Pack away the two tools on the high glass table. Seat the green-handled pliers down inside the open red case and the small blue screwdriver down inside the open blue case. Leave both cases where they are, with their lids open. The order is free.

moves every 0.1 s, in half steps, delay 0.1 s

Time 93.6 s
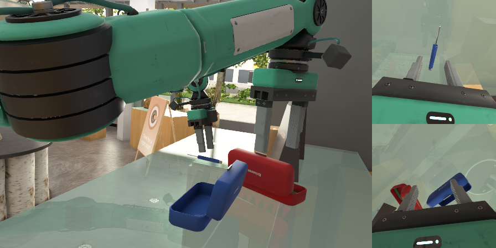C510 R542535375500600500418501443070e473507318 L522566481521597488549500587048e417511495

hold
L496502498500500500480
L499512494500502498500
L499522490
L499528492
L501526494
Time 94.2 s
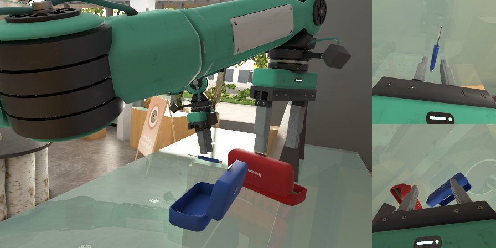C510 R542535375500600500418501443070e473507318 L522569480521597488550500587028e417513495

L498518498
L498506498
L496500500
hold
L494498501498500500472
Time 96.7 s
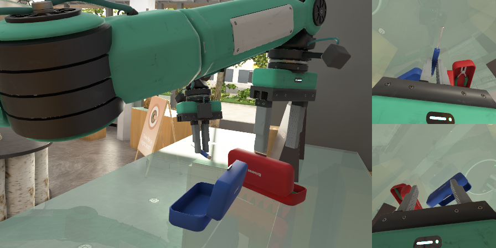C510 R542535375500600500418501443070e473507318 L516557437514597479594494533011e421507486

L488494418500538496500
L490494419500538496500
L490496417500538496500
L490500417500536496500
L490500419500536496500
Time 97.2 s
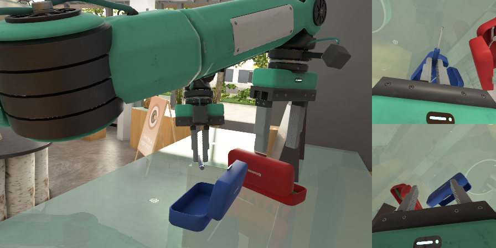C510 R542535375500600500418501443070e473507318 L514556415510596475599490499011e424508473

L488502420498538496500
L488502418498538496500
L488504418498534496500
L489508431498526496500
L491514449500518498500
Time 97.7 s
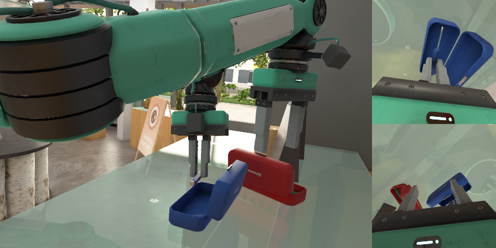C510 R542535375500600500418501443070e473507318 L512558394504596472594487467011e427510456

L494510475
L495502493
L496496504498500498500
hold
L496498502500500500500
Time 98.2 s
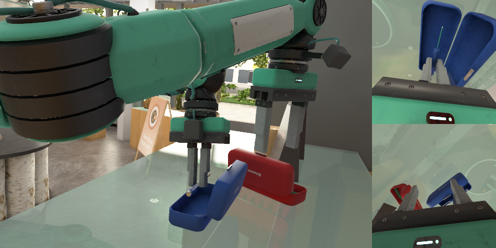C510 R542535375500600500418501443070e473507318 L511560389503596472591486462011e427511449

hold
hold
L494506503
L493516505
L494526503
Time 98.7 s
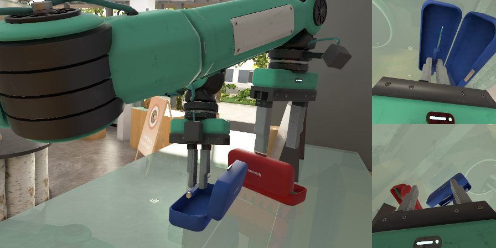C510 R542535375500600500418501443070e473507318 L511561388503596472591486462011e427511449

L494532499
L494534497
L494530499
L494524501
L496518502
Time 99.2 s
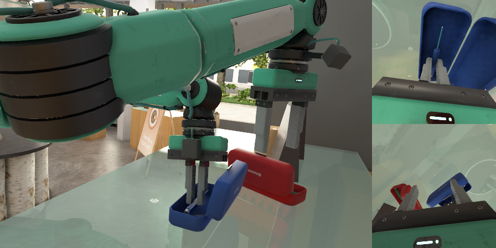C510 R542535375500600500418501443070e473507318 L511569388503596472591486462011e427516449

L496508502
hold
L496498502
hold
hold
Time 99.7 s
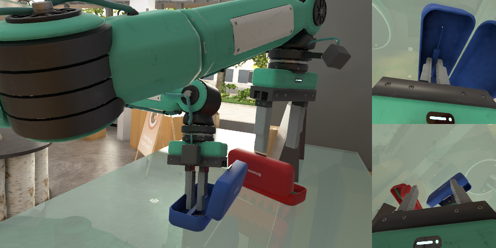C510 R542535375500600500418501443070e473507318 L511571388503596472591486462011e427517449

L494496501500500500514
L494496501500500500507
hold
L496498502
L496494504
L495474508
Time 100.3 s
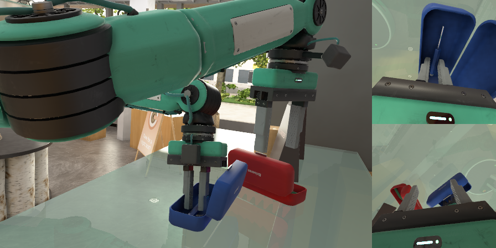C510 R542535375500600500418501443070e473507318 L511571388503596472591486462018e427517449

L492448515
L491420525506500501500
L489404533514500501500
L485394533522500502500
L477396530524500502536
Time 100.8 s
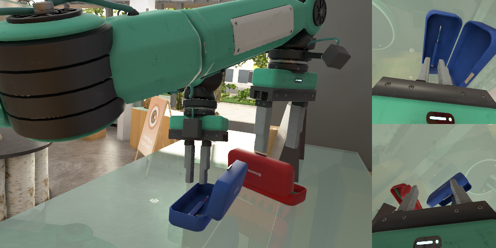C510 R542535375500600500418501443070e473507318 L510554394502598478591489461018e427505451

L460406518526500503500
L443422506524500502540
L440452494520500504529
L447478491514500503500
L465496490
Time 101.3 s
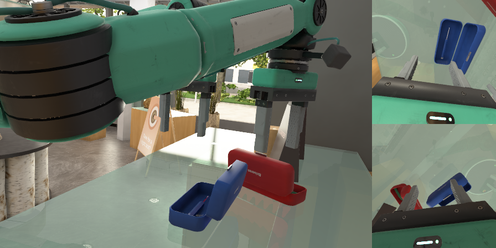C510 R542535375500600500418501443070e473507318 L501535396501600497592498460070e425493452

hold
hold
L496498502
hold
hold
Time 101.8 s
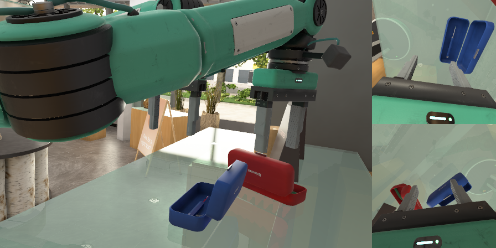C510 R542535375500600500418501443070e473507318 L497535395500600500592500460070e424492453

hold
hold
hold
hold
hold
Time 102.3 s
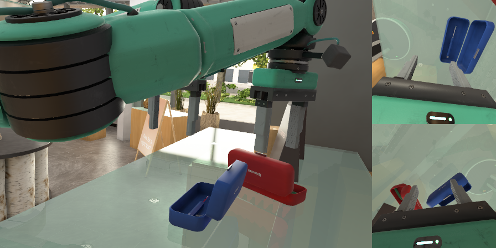C510 R542535375500600500418501443070e473507318 L497535395500600500592500460070e424492453

hold
hold
hold
hold
hold
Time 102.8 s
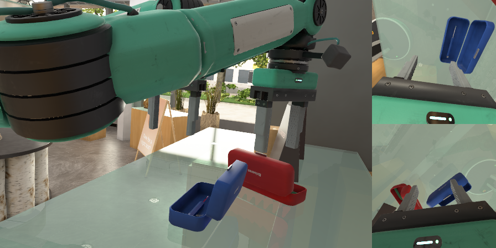C510 R542535375500600500418501443070e473507318 L497535395499600500592501460070e424492453

done
